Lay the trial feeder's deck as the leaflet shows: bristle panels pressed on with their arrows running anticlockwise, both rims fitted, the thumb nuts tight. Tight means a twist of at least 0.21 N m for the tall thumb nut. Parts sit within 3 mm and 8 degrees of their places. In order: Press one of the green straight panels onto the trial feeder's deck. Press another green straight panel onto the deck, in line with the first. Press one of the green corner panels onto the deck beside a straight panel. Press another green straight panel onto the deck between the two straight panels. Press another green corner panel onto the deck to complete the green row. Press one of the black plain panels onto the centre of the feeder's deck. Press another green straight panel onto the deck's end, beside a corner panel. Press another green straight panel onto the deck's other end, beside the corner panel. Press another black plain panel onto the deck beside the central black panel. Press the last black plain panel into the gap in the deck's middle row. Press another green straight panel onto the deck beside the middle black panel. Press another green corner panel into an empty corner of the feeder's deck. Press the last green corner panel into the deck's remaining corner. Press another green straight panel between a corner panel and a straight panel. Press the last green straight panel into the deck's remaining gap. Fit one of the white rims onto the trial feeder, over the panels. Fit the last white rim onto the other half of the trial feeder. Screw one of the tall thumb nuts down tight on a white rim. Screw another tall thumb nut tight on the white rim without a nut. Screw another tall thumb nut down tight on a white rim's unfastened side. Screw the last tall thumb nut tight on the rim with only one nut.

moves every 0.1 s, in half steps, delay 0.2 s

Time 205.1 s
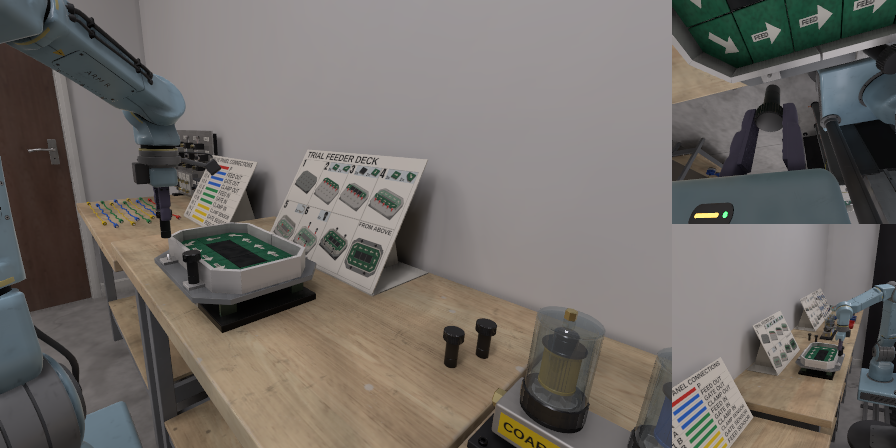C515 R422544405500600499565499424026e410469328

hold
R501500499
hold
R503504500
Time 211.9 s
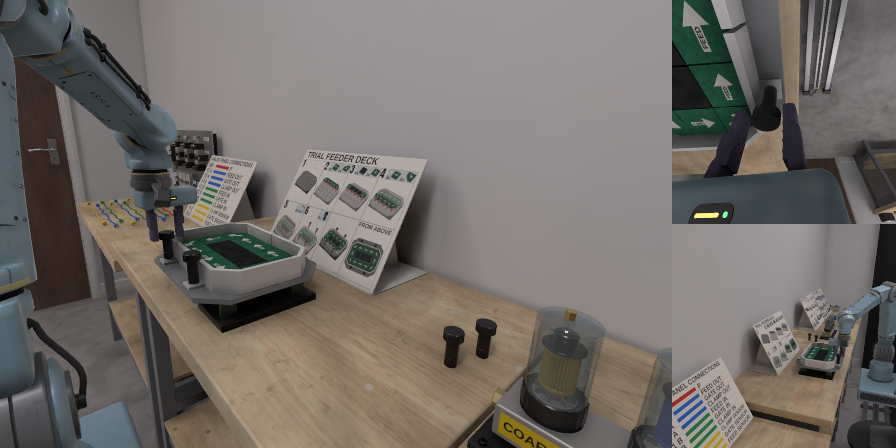C515 R418553404500600500452500412037e417469330

R516500499499404501500
R514500503501406501500
R513500504501406501500
R511500506500414500500e500500506
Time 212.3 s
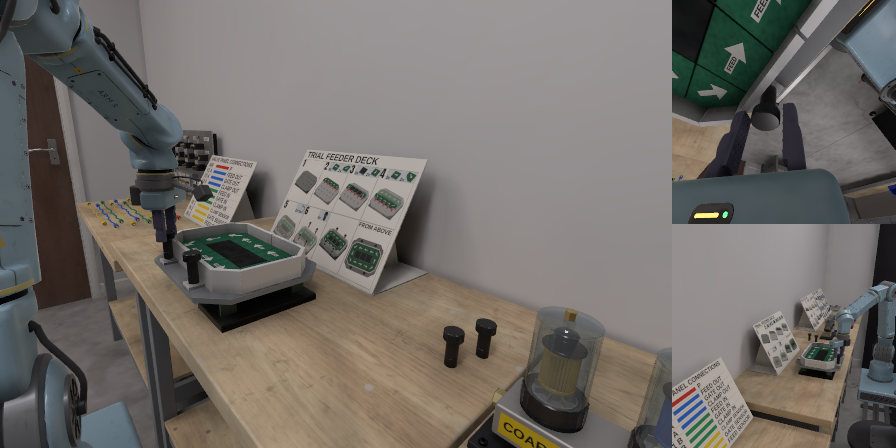C515 R420553404500600499513499401037e419469330

R508500506500428500500e496502507
R503500506499452501500
R500500506499476501463
R497500506
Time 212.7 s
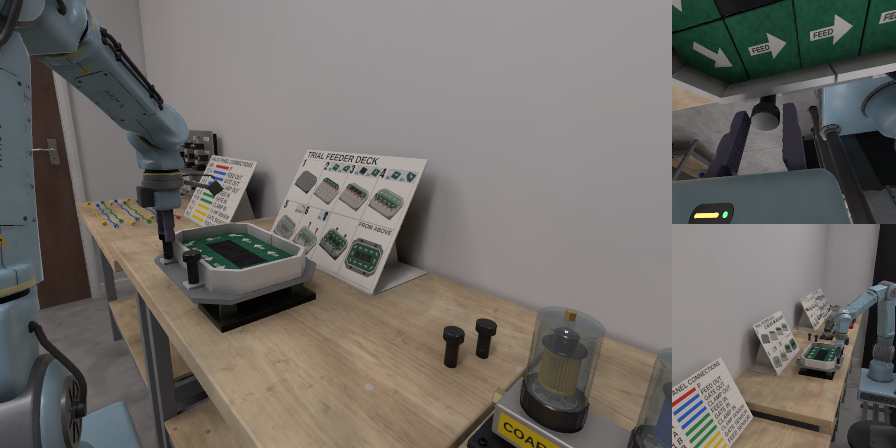C515 R423553405501600500570500429037e419469331

R497500503
R499500501500502500500
R501500499501508499500
R499500496501532499500
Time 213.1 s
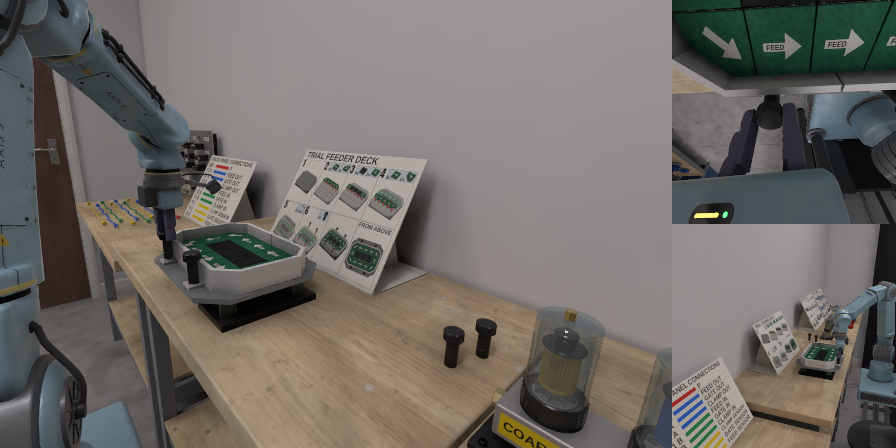C515 R422553406500600499578500437027e419469332

R497500494500560500500
R494500494500580500500
R492500494499590499500
R490500496499596499500
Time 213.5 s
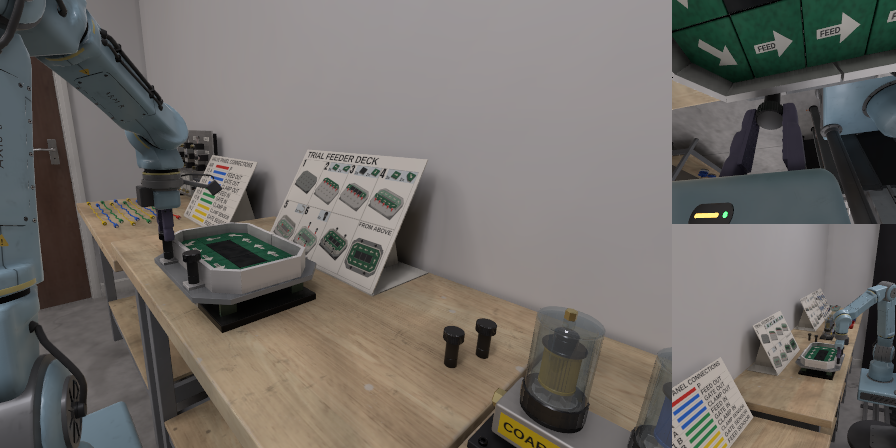C515 R422553406500600500561500421026e419469331

R492500497499600499500
R492500500499598499500e483502500
R490500501499598499500
R491500503499600499500
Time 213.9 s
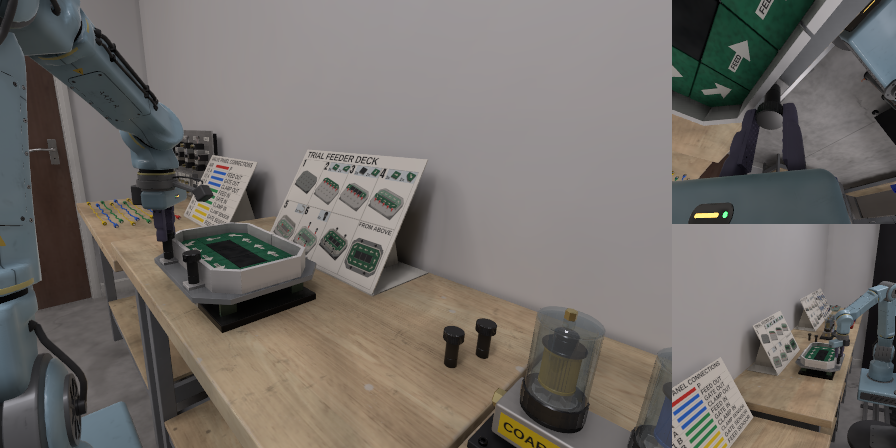C515 R419553405499600500494500400026e418469331

R493500504499604499500
R494500506497604497500
R496500507499606499500e472506511
R497500508499608499500
